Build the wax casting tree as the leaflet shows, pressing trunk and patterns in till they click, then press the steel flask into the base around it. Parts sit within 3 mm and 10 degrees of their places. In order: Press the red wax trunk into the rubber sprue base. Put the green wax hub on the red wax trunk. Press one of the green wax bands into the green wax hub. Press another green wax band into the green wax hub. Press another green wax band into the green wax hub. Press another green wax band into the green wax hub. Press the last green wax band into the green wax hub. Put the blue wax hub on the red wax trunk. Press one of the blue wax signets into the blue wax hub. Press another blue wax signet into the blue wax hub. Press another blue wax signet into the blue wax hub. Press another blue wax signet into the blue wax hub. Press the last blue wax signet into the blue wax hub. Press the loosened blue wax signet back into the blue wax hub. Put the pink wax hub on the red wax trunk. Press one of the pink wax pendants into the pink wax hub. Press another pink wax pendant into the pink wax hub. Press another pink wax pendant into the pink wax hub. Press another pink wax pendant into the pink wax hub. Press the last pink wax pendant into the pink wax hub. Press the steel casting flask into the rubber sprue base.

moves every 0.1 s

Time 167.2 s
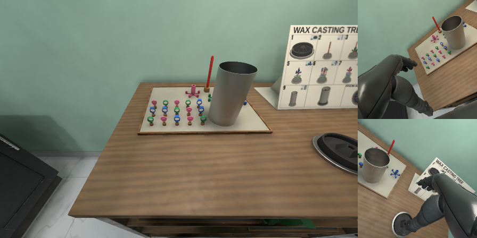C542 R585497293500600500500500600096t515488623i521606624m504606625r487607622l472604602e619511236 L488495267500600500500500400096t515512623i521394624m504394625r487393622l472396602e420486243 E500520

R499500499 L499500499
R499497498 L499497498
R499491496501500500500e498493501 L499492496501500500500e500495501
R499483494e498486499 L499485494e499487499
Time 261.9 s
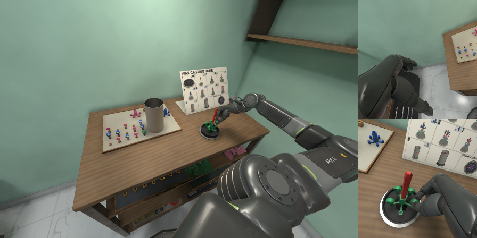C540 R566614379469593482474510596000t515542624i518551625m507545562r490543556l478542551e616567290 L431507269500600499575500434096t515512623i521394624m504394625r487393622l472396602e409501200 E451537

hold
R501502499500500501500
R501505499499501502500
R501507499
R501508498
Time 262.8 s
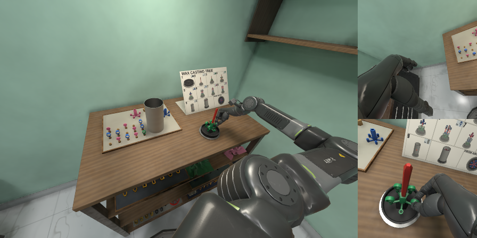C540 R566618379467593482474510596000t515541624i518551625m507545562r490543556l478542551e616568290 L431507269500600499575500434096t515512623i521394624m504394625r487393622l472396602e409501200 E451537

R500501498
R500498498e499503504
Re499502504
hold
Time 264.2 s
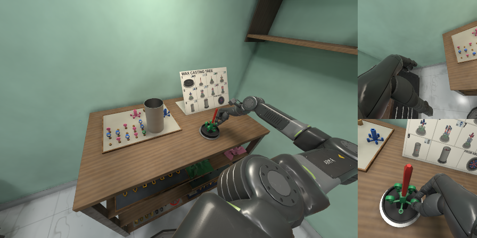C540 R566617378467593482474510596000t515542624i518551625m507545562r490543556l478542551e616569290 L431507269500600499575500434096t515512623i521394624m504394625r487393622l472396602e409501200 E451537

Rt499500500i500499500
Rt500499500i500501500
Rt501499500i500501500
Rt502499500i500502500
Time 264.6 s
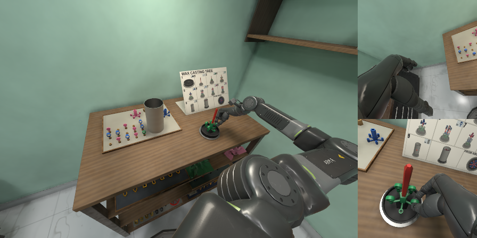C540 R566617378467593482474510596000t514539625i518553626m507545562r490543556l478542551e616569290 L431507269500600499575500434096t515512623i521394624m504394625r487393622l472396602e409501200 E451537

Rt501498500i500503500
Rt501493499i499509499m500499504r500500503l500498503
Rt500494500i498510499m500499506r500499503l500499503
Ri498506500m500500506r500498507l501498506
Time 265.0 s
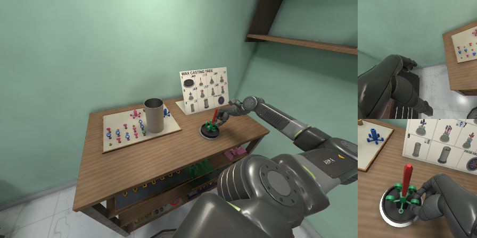C540 R566617378467593482474510596005t515533624i516561625m507544567r490542559l478541553e616569290 L431507269500600499575500434096t515512623i521394624m504394625r487393622l472396602e409501200 E451537

Rm499501504r500500504l500499504
R500494499m500500502r500500504l500500503
R500485499501499499500i500499500m500500502l500500502
R501477497501496498500t500494500i499505500m500500502r500500502
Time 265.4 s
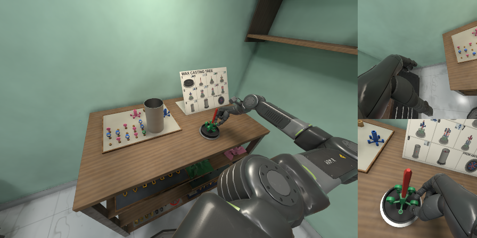C540 R566614379468593482474510596006t515532625i516562625m507545570r490541564l478540558e616568290 L431507269500600499575500434096t515512623i521394624m504394625r487393622l472396602e409501200 E451537

R504472495502492496500t500492500i499507500m500500502r500500502
R509473489503488494500m500500502l501500501
R514478480504485493500r500499501
R513488469504483492500m500499501r500499501e504502485
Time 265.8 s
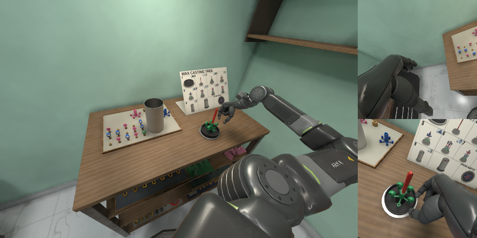C540 R570605373479596481459509591017t515525625i515569625m507545573r490541565l479540559e617566288 L431507269500600499575499434096t515512623i521394624m504394625r487393622l472396602e409501200 E451537

R505500462505482492500l500499501e505505478
R492510460505482492500m500499501e504506479
R479516462506482492500
R468517468506482493500
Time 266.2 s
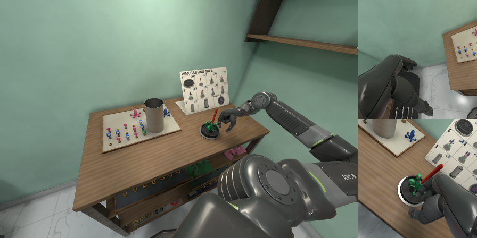C540 R566609359494599486439508579017t515524625i515569625m507544574r490540566l478539560e619569279 L431507269500600499575500434096t515512623i521394624m504394625r487393622l472396602e409501200 E451537

R462516473507481493500
R459514477507481494500e499500509
R457511480508481494500e497499517
R456509484509482495500e496499522
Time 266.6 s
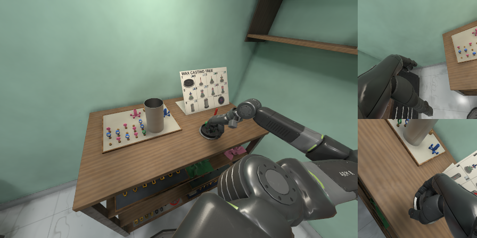C540 R550614351506600496422507562017t515524625i515569625m507544574r490540566l478539560e619568279 L431507269500600499575500434096t515512623i521394624m504394625r487393622l472396602e409501200 E451537

R454508487509482495500e495498529
R454508488509482496500
R453506491509481496500
R454505492510481497500
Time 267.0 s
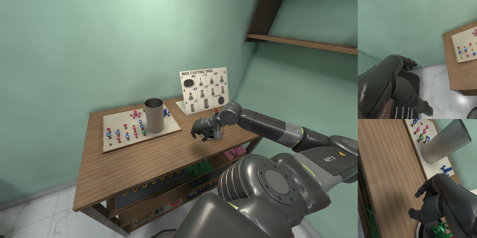C540 R532617348511599510409506541017t515524625i515569625m507544574r490540566l478539560e616567290 L431507269500600499575500434096t515512623i521394624m504394625r487393622l472396602e409501200 E451537

R453504494510481498500
R453503495510482499500e479496547
R453502497510482499500
R454501499511482499500
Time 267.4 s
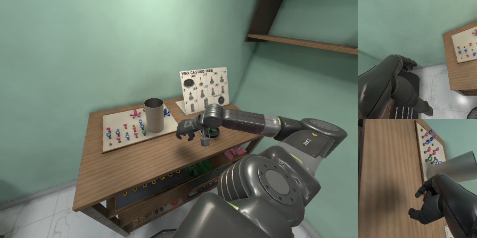C540 R514618348509596526402504518017t515524625i515569625m507544574r490540566l478539560e610565306 L431507269500600499575500434096t515512623i521394624m504394625r487393622l472396602e409501200 E451537

R454500501511481500500
R454499503511481501500
R455499504510481502500
R455498505510481502500
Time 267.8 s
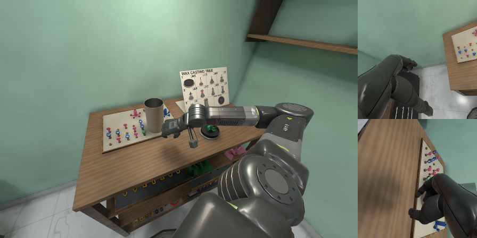C540 R496618350499591540400503493017t515524625i515569625m507544574r490540566l478539560e598561322 L431507269500600499575500434096t515512623i521394624m504394625r487393622l472396602e409501200 E451537

R456497507510482502500
R456496509510482503500
R457496511510482504500
R459495513510481505500
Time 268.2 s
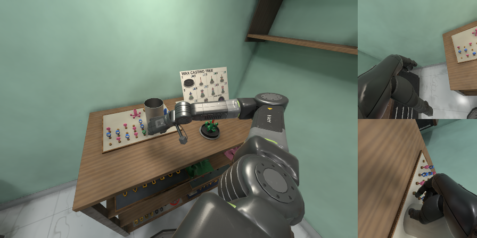C540 R480617354487586549404502472017t515524625i515569625m507544574r490540566l478539560e586558333 L431507269500600499575500434096t515512623i521394624m504394625r487393622l472396602e409501200 E451537

R460495515510481505500e466492521
R463495516508483505500e468491518
R468495516507485505500e471492515
R477500512505489504500
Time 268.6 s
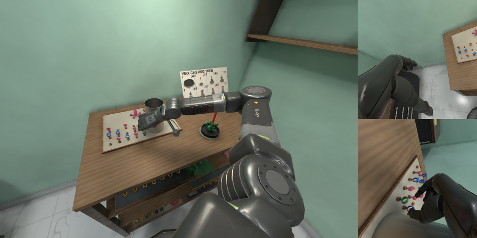C540 R463615362468578553414500448017t515524625i515569625m507544574r490540566l478539560e575555339 L431507269500600499575500434096t515512623i521394624m504394625r487393622l472396602e409501200 E451537

R488507507504494503500
R496510501502497501500
hold
hold
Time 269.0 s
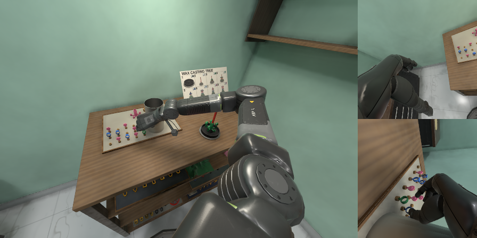C540 R461617363465576554417500445017t515524625i515569625m507544574r490540566l478539560e571555341 L431507269500600499575500434096t515512623i521394624m504394625r487393622l472396602e409501200 E451537

hold
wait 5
R500507497
R500514496499501500500
R500518496
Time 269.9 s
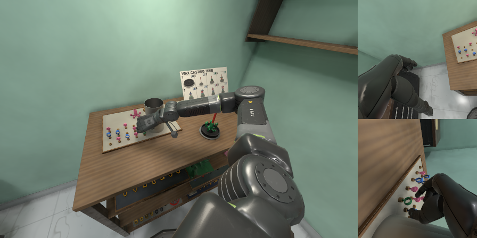C540 R461620363465577554416500445017t515524625i515569625m507544574r490540566l478539560e571556341 L431507269500600499575500434096t515512623i521394624m504394625r487393622l472396602e409501200 E451537

R500516497
R500510498
hold
hold
Rt500504500i500497500
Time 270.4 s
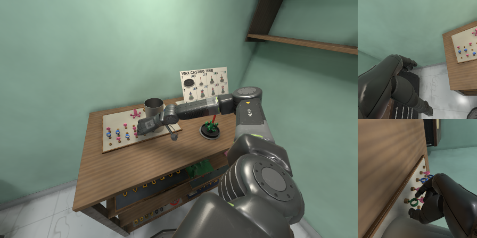C540 R461624362465577553416500446017t515524625i515569625m507544574r490540566l478539560e570557341 L431507269500600499575500434096t515512623i521394624m504394625r487393622l472396602e409501200 E451537

Rt500506500i501492500
Rt500506500i500495500
Rt500505500i500495500
Rt500501500i500499500
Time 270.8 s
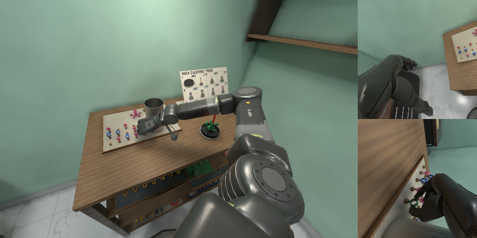C540 R461624362465577553416500446009t515530625i515564626m507544574r490540566l478539560e570557341 L431507269500600499575500434096t515512623i521394624m504394625r487393622l472396602e409501200 E451537

Rt501504498i501494498r500500499l501500499
R500499498t501505498i501493498m500500497r500500497l501500497
R500492498i500496499
R500485498t500505499i501496499m500500497r500500497l501500497
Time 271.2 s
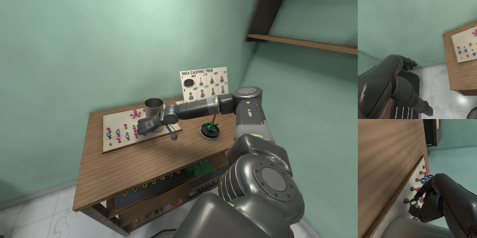C540 R461623362465577553416500446007t515530624i515562625m507544572r490540564l479539557e570557341 L431507269500600499575500434096t515512623i521394624m504394625r487393622l472396602e409501200 E451537

R500480498m500500497r500501497l500501498
R500483498i501495499m500500497
R500488498t500505499m500500497r500501498l500501499
Rl500501499
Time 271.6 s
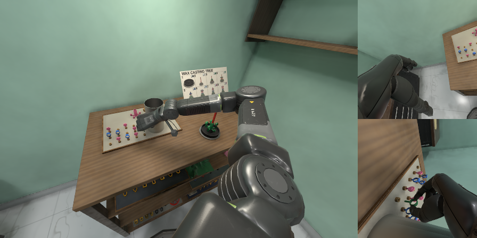C540 R461617362465577553416500446007t515531624i516562625m507544568r490541561l479540555e572556341 L431507269500600499575500434096t515512623i521394624m504394625r487393622l472396602e409501200 E451537

Rt500506499i500494499l500501499
Ri500494498m500500499r500501499
Rt501507499i501493498l500500499
R501497497i501493498r500501499
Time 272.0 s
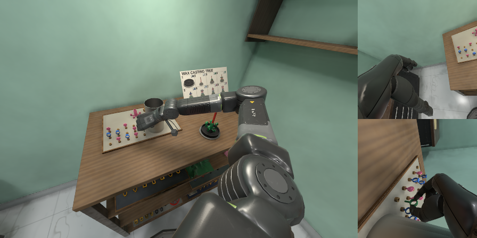C540 R461617362465577553416500446007t515531625i515561625m507544567r490542560l478541554e572556341 L431507269500600499575500434096t515512623i521394624m504394625r487393622l472396602e409501200 E451537

R503491495t501508498m500500499r500500499
R511488490i501493498r500500499l501500499
R524490484500499501500t500508498m500500499r500500499
R539493478i501492498m500501499
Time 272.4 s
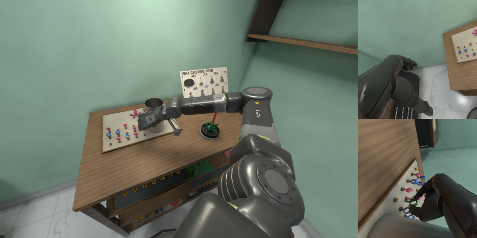C540 R464613360465577553416500446006t515531625i515561625m507544566r490542559l479541553e577556338 L431507269500600499575499434096t515512623i521394624m504394625r487393622l472396602e409501200 E451537

R549495477500499500500r500500499l500501499
R554495478500498500500t501509497i502491497m500500498r500501499
R557496482t501510497i502490497r500501498l500501499e548514456
R559495485i502489497m500500498e546518451
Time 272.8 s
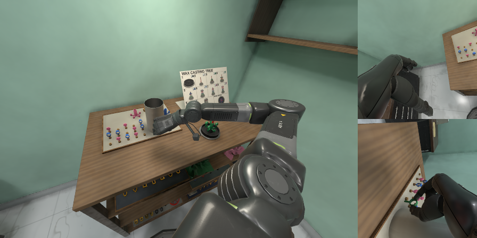C540 R486611352463576553417499444006t515531624i516561625m507544564r490543557l478542552e597561323 L431507269500600499575499434096t515512623i521394624m504394625r487393622l472396602e409501200 E451537

R559495489499499500500l500500499e541519448
R560495492499498499500e534520447
R561495495
R560495499499498500500
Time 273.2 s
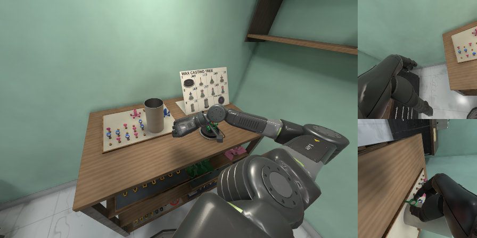C540 R508609348462577552418499442006t515532624i516561626m507545563r490543556l478542551e612569300 L431507269500600499575500434096t515512623i521394624m504394625r487393622l472396602e409501200 E451537

R561495502
R561495506500498500500
R560496509
R559496514499498500500e502508484
